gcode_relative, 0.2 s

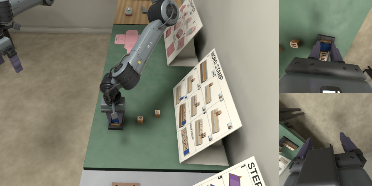R 525 -100 1021, 0 0 -100, 0 -100 0, 94. L 434 320 809, 0 1 -100, 43 -90 0, 35. Base. Camera 897 660 1552, -63 -30 -71, -45 89 1

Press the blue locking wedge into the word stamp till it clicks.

T2 G91 G1 X0.0 Y0.0 Z0.0 A0.0 B0.0 C0.0 S47.9
